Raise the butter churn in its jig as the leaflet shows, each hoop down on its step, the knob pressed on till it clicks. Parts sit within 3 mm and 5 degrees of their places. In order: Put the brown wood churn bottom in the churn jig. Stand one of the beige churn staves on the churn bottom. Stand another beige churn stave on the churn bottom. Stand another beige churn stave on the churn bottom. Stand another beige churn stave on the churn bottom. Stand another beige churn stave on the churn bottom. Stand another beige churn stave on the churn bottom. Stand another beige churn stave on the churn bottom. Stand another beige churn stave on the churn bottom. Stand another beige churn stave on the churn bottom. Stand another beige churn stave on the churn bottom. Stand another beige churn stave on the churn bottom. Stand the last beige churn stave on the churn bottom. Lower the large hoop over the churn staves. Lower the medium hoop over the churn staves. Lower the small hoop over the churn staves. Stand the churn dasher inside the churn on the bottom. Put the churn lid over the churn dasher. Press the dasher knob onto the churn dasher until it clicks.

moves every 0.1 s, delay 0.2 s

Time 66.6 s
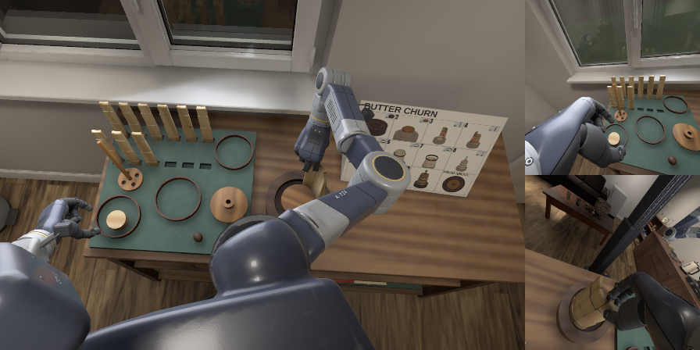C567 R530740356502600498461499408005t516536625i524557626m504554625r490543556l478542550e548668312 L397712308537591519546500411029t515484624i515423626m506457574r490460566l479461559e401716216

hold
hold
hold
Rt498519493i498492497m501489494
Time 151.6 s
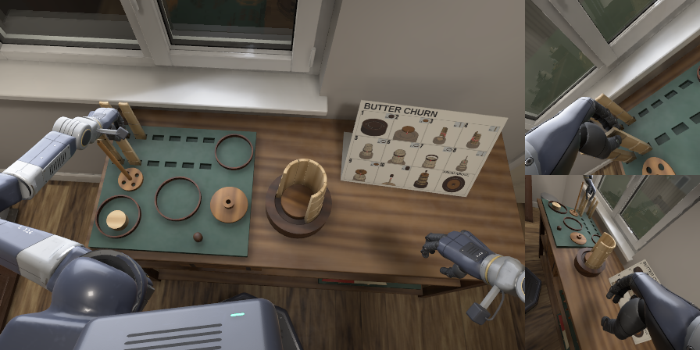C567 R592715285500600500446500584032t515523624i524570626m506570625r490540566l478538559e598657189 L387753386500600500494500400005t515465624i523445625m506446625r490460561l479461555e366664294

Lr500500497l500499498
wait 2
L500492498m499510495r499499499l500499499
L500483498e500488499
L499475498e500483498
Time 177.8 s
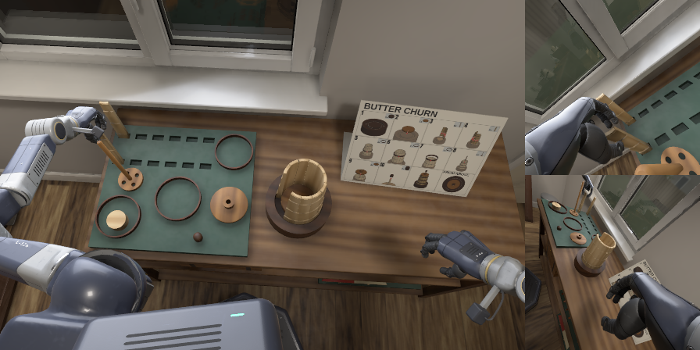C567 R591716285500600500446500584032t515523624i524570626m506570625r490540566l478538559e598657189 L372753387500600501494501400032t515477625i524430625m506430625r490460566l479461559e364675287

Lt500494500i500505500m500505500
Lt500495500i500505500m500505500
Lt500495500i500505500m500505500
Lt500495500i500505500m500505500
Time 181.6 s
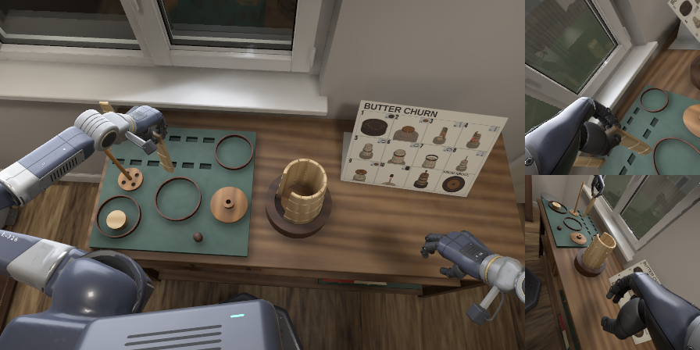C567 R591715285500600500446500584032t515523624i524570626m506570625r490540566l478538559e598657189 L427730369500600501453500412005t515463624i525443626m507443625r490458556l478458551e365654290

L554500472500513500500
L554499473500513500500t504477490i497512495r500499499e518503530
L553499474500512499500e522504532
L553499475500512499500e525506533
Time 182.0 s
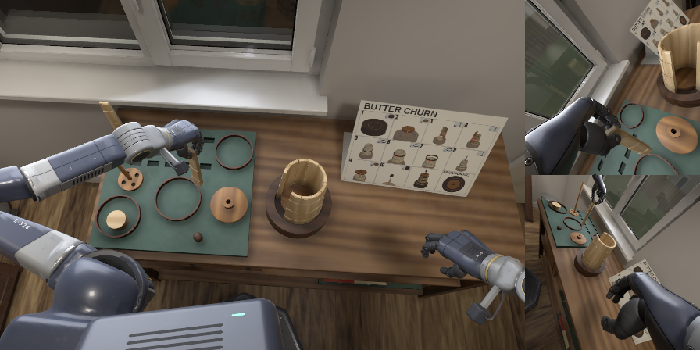C567 R592715285500600500446500584032t515523624i524570626m506570625r490540566l478538559e598657189 L454730356500600500435500424005t515463624i525443626m507443625r490458556l478458551e372654303

L554500474500513500500e529509535
L555500473500513500500e535509536
L554500474500513499500e540509534
L553500476500513499500e541509531
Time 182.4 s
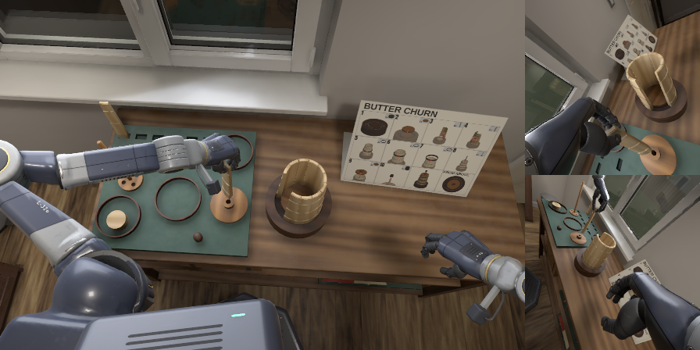C567 R592716285500600500446500584032t515523624i524570626m506570625r490540566l478538559e598657189 L475730347500600500423500436005t516463624i524443625m507443625r490457556l478458551e381656314

L551501481500511500500e545509529
L547503486500509500500e543509524
L536504496500505499500e535509516
L523505503e524507510
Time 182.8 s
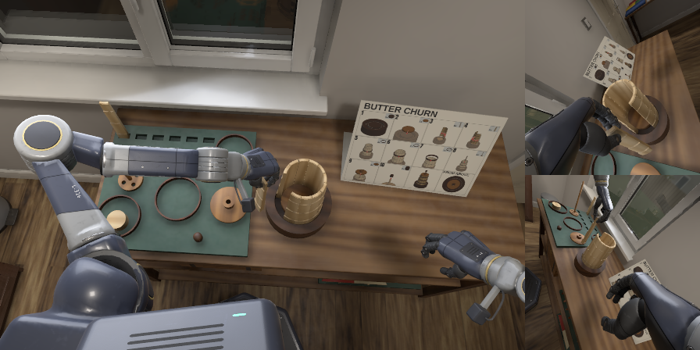C567 R592716285500600500446500584032t515523624i524570626m506570625r490540566l478538559e598657189 L498731337500600500412500452005t516463624i524443625m507443625r490457556l478458551e399659328

L510502504e512503504
hold
hold
hold
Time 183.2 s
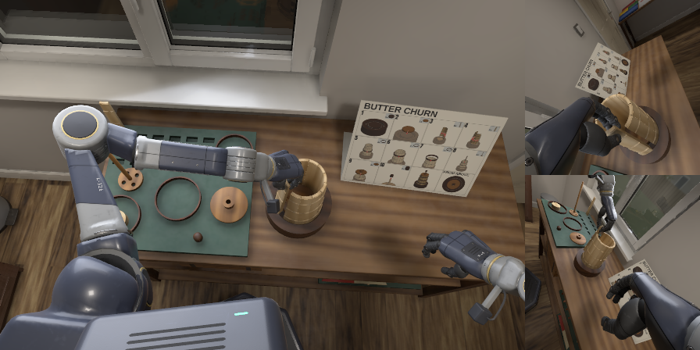C567 R592716285500600500446500584032t515523624i524570626m506570625r490540566l478538559e598656189 L510733337500600500410500456005t516463624i524443625m507443625r490457556l478458551e410662333

hold
hold
hold
hold
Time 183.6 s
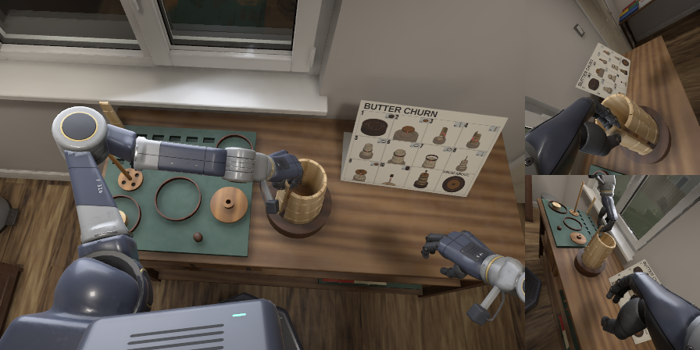C567 R592716285500600500446500584032t515523624i524570626m506570625r490540566l478538559e598657189 L510733337501600500410501456005t516463624i524443625m507443625r490457556l478458551e410662333

hold
L497500499
hold
hold
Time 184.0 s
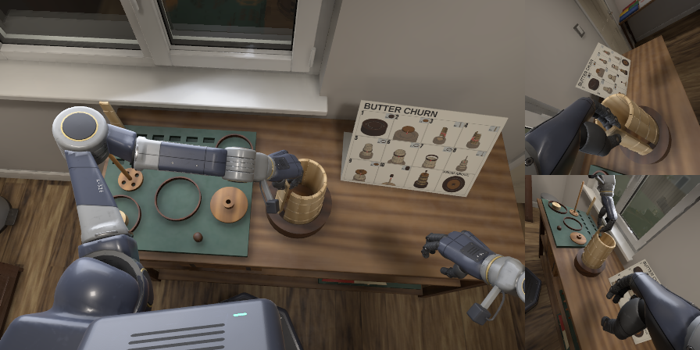C567 R592716285500600500446500584032t515523624i524570626m506570625r490540566l478538559e598657189 L510733337501600500410501455005t516463624i524443625m507443625r490457556l478458551e410662333

hold
L500503500499499500500
L502507500499497499500
L502509500
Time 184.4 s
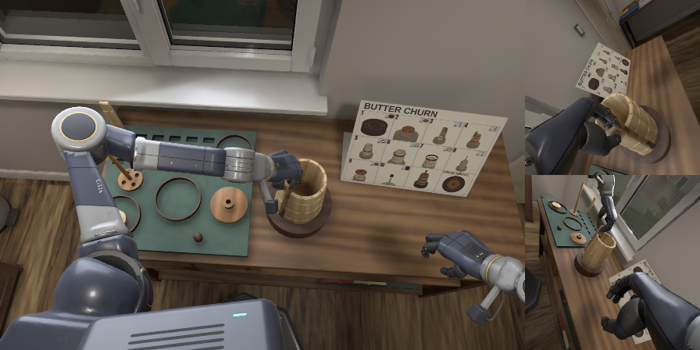C567 R592716285500600500446500584032t515523624i524570626m506570625r490540566l478538559e598657189 L510733337501600500411500455005t516463624i524443625m507443625r490457556l478458551e410663333

L501508500500498499500
L501507500501497498500
L501506499501496498500
L500506497500495499500
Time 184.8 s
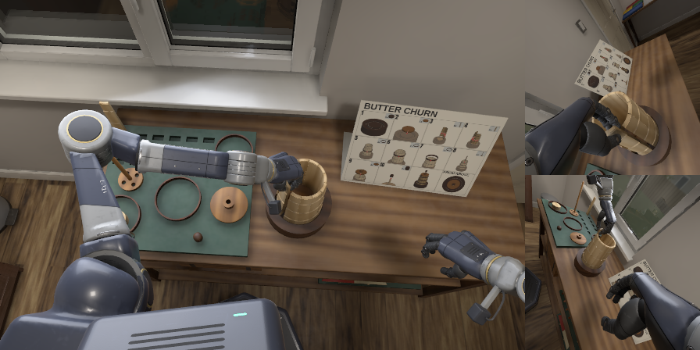C567 R592716285500600500446500584032t515523624i524570626m506570625r490540566l478538559e598657189 L511737338502600499412501452005t516463624i524443625m507443625r490457556l478458551e410666333

L500506495500494500500
L499505495500494500500
L499504496500494500500
L499505498
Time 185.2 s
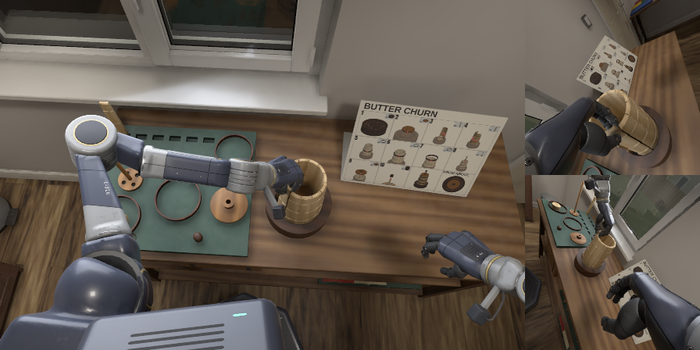C567 R592716285500600500446500584032t515523624i524570626m506570625r490540566l478538559e598657189 L512740336503600500417503444005t516463624i524443625m507443625r490457556l478458551e411672333

L499505499
hold
hold
L498500499t505477491i497512495
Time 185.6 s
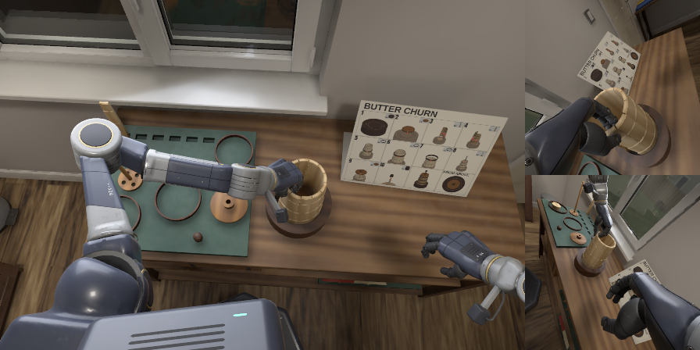C567 R592716285500600500446500584032t515523624i524570626m506570625r490540566l478538559e598657189 L512742336503600500419503442005t516463624i524443625m507443625r490457556l478458551e412674333

hold
Lt503482494i498509497m499508496
Lt501494498i500503499m500503499
L499499500t500501500i500499500m500499500
Lt500502500i500498500m500498500
L499497499t500503500i500497500m500496500
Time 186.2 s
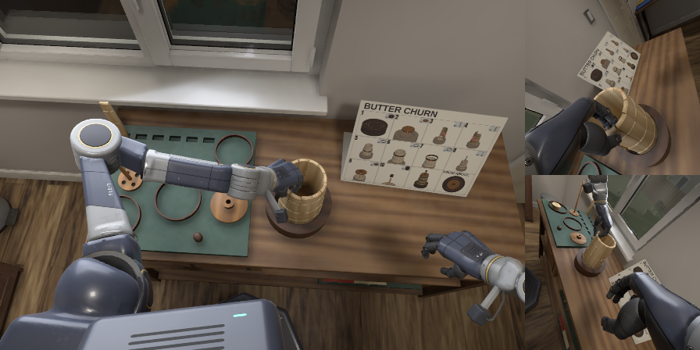C567 R592716285500600500446500584032t515523624i524570626m506570625r490540566l478538559e598657189 L512742336503600500419503442005t516463625i524443626m507443625r490457556l478458551e412674333

L499488499t500503500i500496500m500496500e502488501
L497478500t500511500i500489500m500489500r500502504l501502503
L491472503r500501504l500501503
L483473507500498500500r500502507l501502505
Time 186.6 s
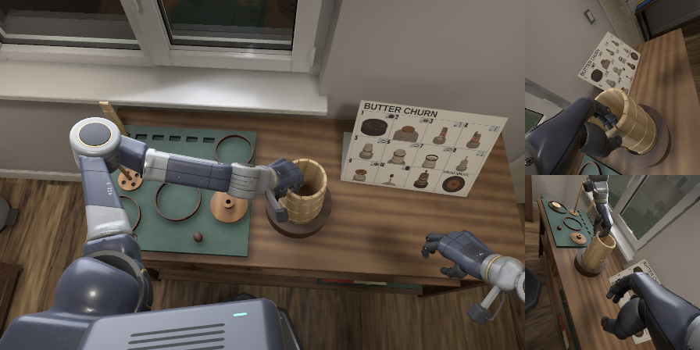C567 R592716285500600500446500584032t515523624i524570626m506570625r490540566l478538559e598657189 L512740336503600500419502441012t516467625i524440626m507439625r490457556l478458551e412672333

L466483516500494500500l500501502e471483488
L451494525500491501500r500500504l500500502
L444499529500490501500t499500500r500500502l500500502
L444500529500490500500i499500500r500500502e457492472
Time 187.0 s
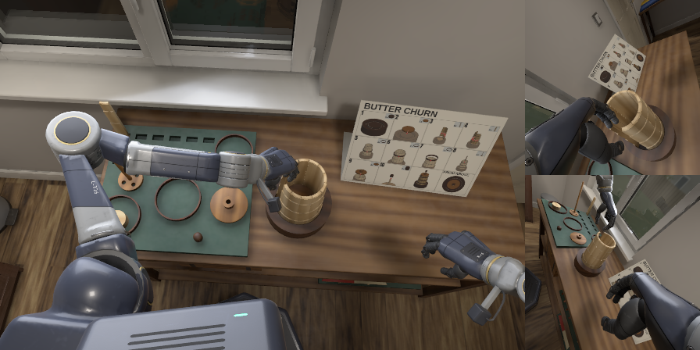C567 R592716285500600500446500584032t515523624i524570626m506570625r490540566l478538559e598656189 L504730340503600500421503438031t516476625i524430626m507430625r490459562l479460556e404663331

L444499529500490500500r500500502e464491471
L444500529500489501500r500500502l500500502e468492471
L445500529500489501500e472493472
L445501529500490500500e476494473
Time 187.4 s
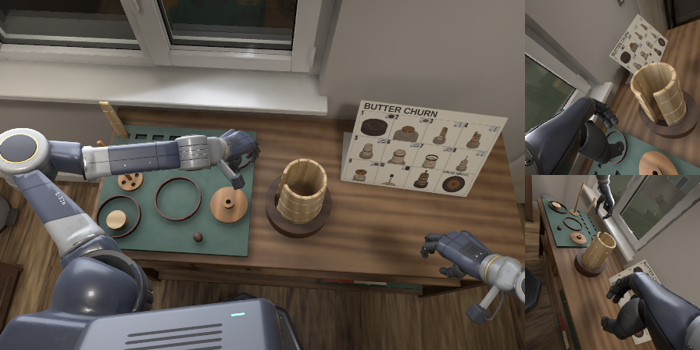C567 R591716285500600500446500584032t515523624i524570626m506570625r490540566l478538559e598657189 L480730353503600500432502427032t515477625i524430626m507430625r490459565l478460558e385660319

L444502529500490500500l501501501e480496475
L443503529500490501500e485498479
L444503529500490501500e487502482
L445502529500490500500e489504484
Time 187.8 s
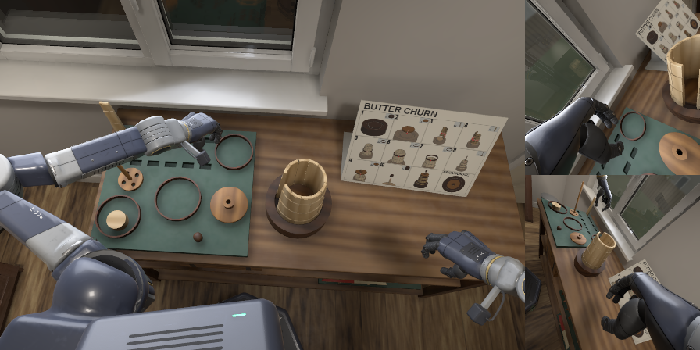C567 R592715285500600500446500584032t515523624i524570626m506570625r490540566l478538559e598657189 L453730368502600501446502416032t515477625i523430626m507430625r490459566l479461560e372657304

L445502528500490500500e491505486
L445503527500489501500e494507491
L446502528500489501500e497509496
L446503529500490501500e499512500
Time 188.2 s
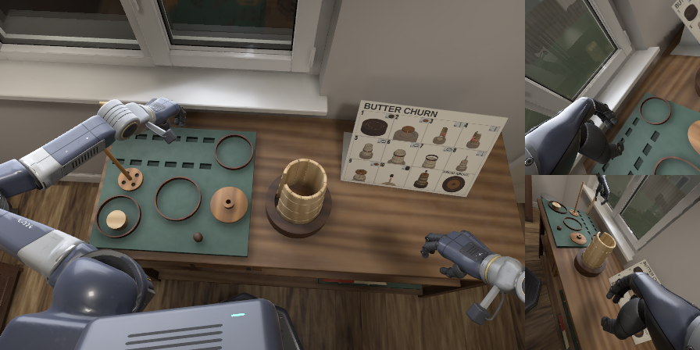C567 R592716285500600500446500584032t515523624i524570626m506570625r490540566l478538559e598657189 L431732379502600500457501410032t515476625i523430626m507430625r490459566l479461560e369659299

L446503529500490501500e501512503
L446502529500490500500e503512506
L446502529501490500500e505513509
L445502528501490501500e508512514
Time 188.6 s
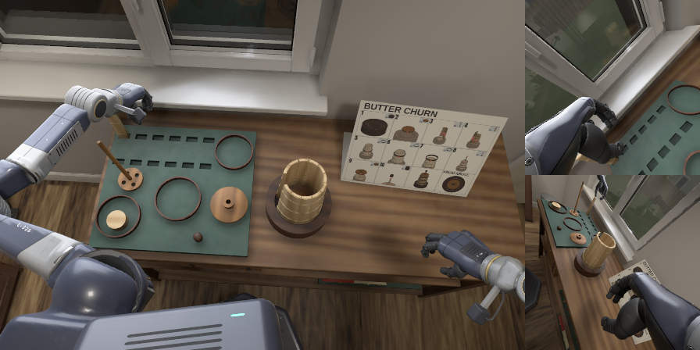C567 R592715285500600500446500584032t515523624i524570626m506570625r490540566l478538559e598657189 L408733392501600500472500404032t515476625i523430626m507430625r490459566l479461560e368664298

L446502528500490501500
L450504526500490501500
L465509518501493501500
L480512510501496501500
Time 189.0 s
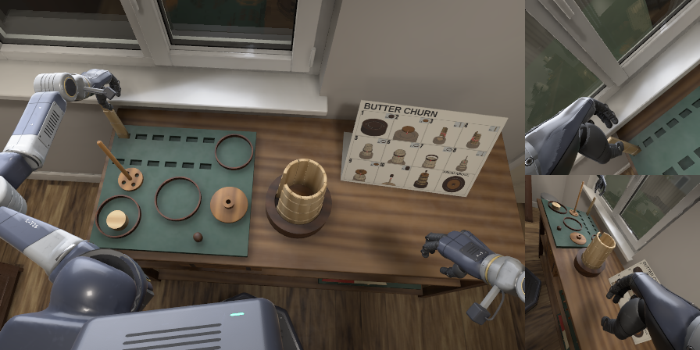C567 R591715285500600500446500584032t515523624i524570626m506570625r490540566l478538559e598656189 L384734405501600500487500401032t515476625i523430626m507430625r490459566l479461560e371669303

L491508504
hold
hold
hold
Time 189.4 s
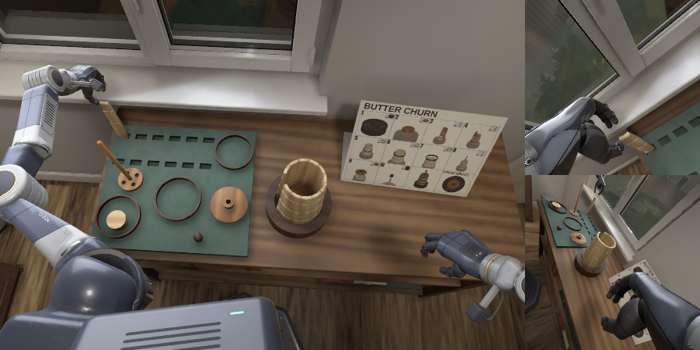C567 R591716285500600500446500584032t515523624i524570626m506570625r490540566l478538559e598656189 L373739411500600500494500400032t515476625i523430626m507430625r490459566l479461560e376675309

hold
hold
hold
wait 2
L502498498
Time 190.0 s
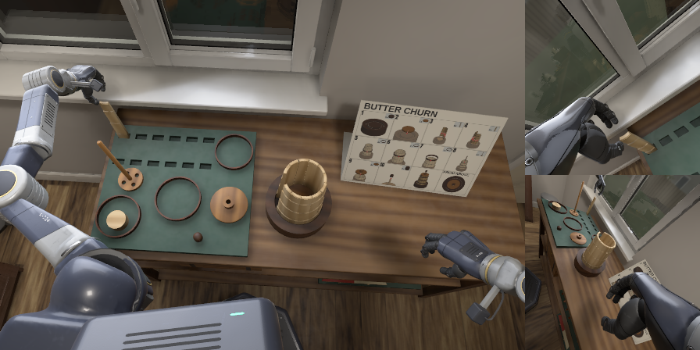C567 R591715285500600500446500584032t515523624i524570626m506570625r490540566l478538559e598656189 L373739411500600500494500400032t515476625i523430626m507430625r490459566l479461560e376675309

hold
hold
hold
L500509499
L501518500
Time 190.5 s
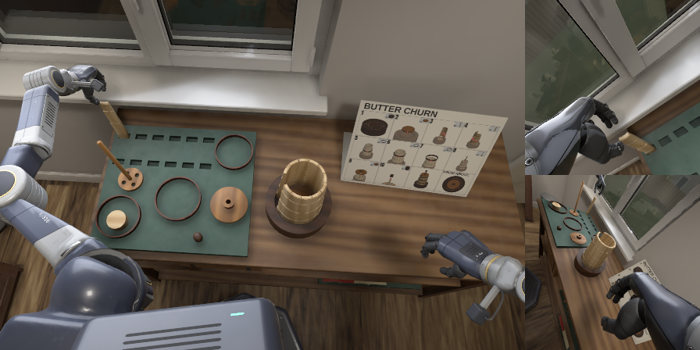C567 R591715285500600500446500584032t515523624i524570626m506570625r490540566l478538559e598656189 L374738411500600500494500400032t515476625i523430626m507430625r490459566l479461560e376674308

L501524500
L501524500
L500522499
L500517499
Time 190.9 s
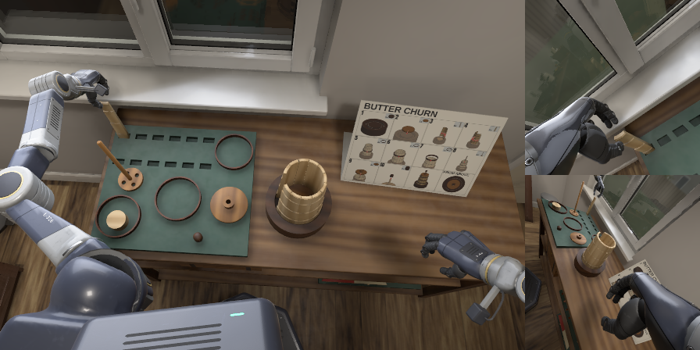C567 R591715285500600500446500584032t515523624i524570626m506570625r490540566l478538559e598656189 L374745411500600500494500400032t515476625i523430626m507430625r490459566l479461560e377679309

L500509499
hold
L500499498
hold
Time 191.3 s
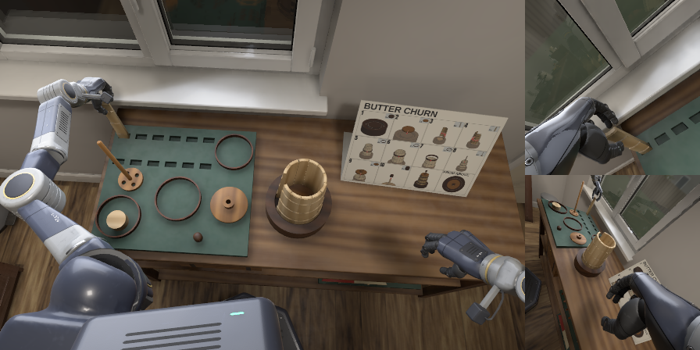C567 R591715285500600500446500584032t515523624i524570626m506570625r490540566l478538559e598656189 L374753412500600500494500400032t515476625i523430626m507430625r490459566l479461560e380683311

hold
Lt500494500i500505500m500504500
Lt500493500i500506500m500505500
Li500506500m500505500
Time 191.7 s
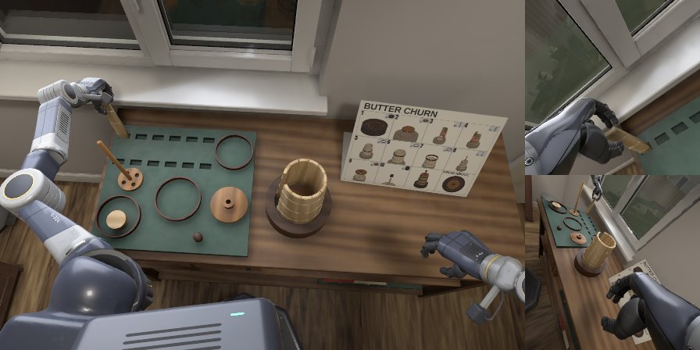C567 R591715285500600500446500584032t515523624i524570626m506570625r490540566l478538559e598656189 L374753411500600500494500400031t515476625i523430626m507430625r490459566l479461560e380683310

Lt500494500i500506500m500505500
Lt500494500i500506500m500505500
Li500506500m500505500
Lt500494500i500506500m500505500
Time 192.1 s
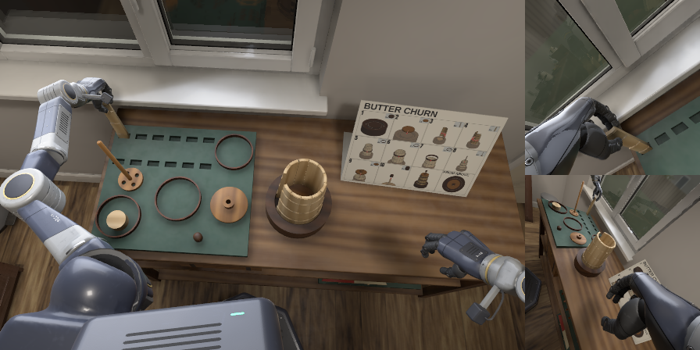C567 R591715285500600500446500584032t515523624i524570626m506570625r490540566l478538559e598656189 L374753411500600500494500400017t515468625i523438626m507436625r490459566l479461560e380683310

Lt500494500i500506500m500505500
Lt500499499i500501499m500505500
Lt500497499i500503499m500501500
Lt501487496i499507498m499504498r500500499l500500499
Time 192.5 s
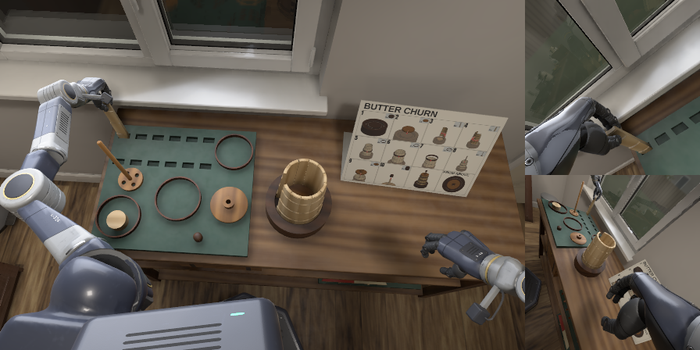C567 R591715285500600500446500584032t515523624i524570626m506570625r490540566l478538559e598656189 L374753411500600500494500400007t515465626i524443626m507442626r490459566l479461560e380683310

Lt502478493i498511497m499507496r500500497l500500497
Lt503473489i497514495m499511494
Lr500500497l501500497
L500499499r500500497l501499497
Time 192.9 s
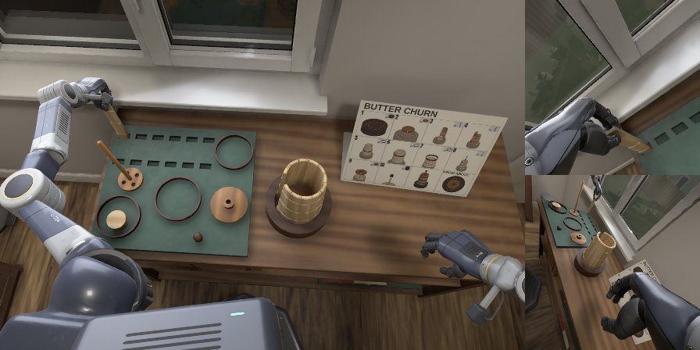C567 R591715285500600500446500584032t515523624i524570626m506570625r490540566l478538559e598656189 L374753411500600500494500400005t514463625i524444626m506443626r490459564l479461558e380683310

Lt503476490
Lr500500497l500500498
Lr500500497l500500498
hold
L500498499r499499497l500499498
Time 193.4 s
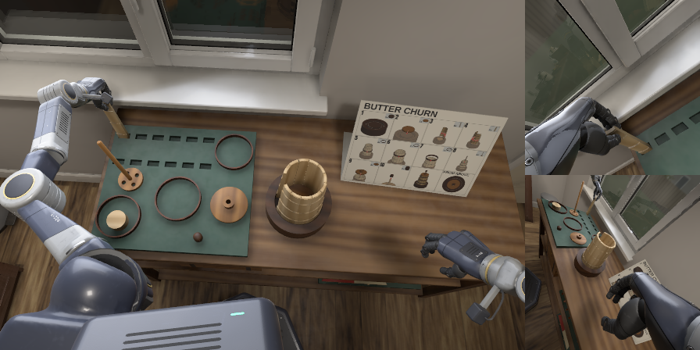C567 R591715285500600500446500584032t515523624i524570626m506570625r490540566l478538559e598656189 L374753411500600500494500400005t514463625i524444626m507443625r491460560l479460554e380683310

L500491499
L500482499
L500473497t504476490r500499499l500499499e492481498
L502466496
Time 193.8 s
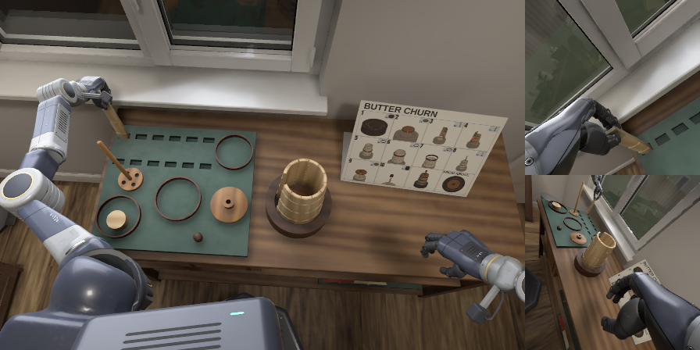C567 R591715285500600500446500584032t515523624i524570626m506570625r490540566l478538559e598656189 L374750412500600500494500400005t514463625i524444626m507443625r490459557l479460552e379683310

L507458493500502500500
L516456490500505500500r500499499
L532469481500510500500
L548486473499516500500e488490484
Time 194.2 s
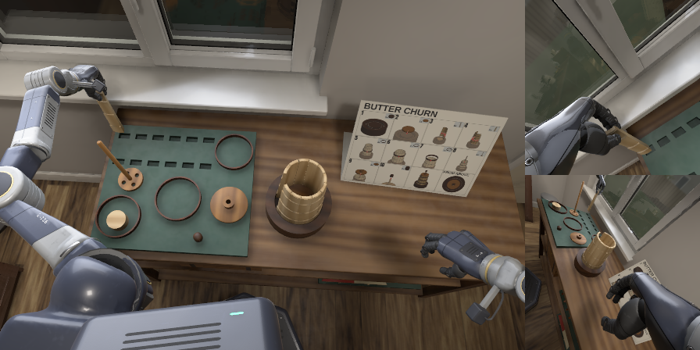C567 R591715285500600500446500584032t515523624i524570626m506570625r490540566l478538559e598656189 L376735410500600501492501400005t515463625i524444626m507443625r490458557l478459551e375674307

L555496470499519500500e491494487
L556499470500519499500e493496489
L556500470500519499500e495501491
L556500470500519499500e498500497
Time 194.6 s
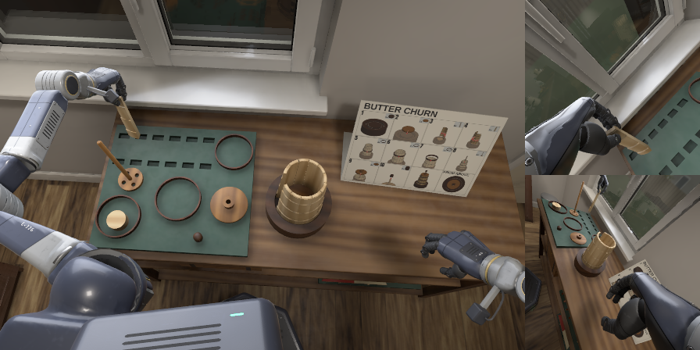C567 R591715285500600500446500584032t515523624i524570626m506570625r490540566l478538559e598656189 L396729399499600500469500405005t515463625i524444626m507443625r490458556l478459551e369668300

L556499470500519500500
L556499470499519500500
L556499470499520499500e504502507
L556500469500520499500e506501510
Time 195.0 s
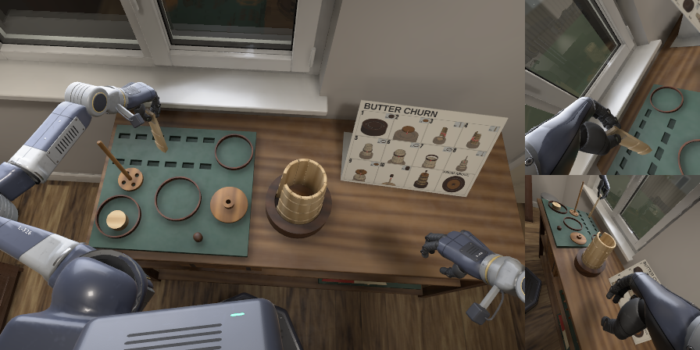C567 R592715285500600500446500584032t515523624i524570626m506570625r490540566l478538559e598657189 L424729385499600500440500420005t515463625i524444626m507443625r490458556l478459551e368668298

L556500470500519500500e507502512
L556501470500519500500e512504518
L556501470499519499500e515504521
L556500470499519499500e518502524
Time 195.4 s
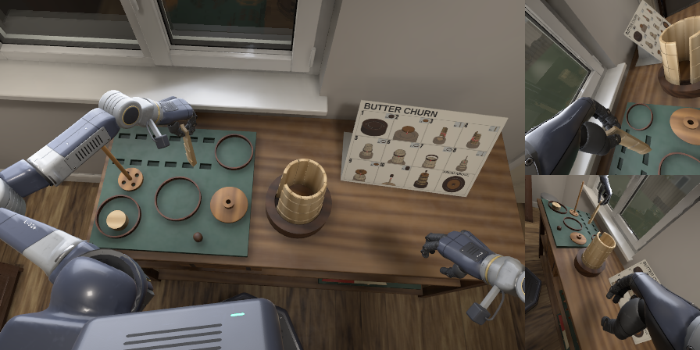C567 R592716285500600500446500584032t515523624i524570626m506570625r490540566l478538559e598656189 L445730373499600501422500438005t515463625i524444626m507443625r490458556l478459551e370668302

L555500469500519500500e520502525
L555499469500519500500e524501527
L555500469500518499500e529504528
L555501469500518499500e533506528
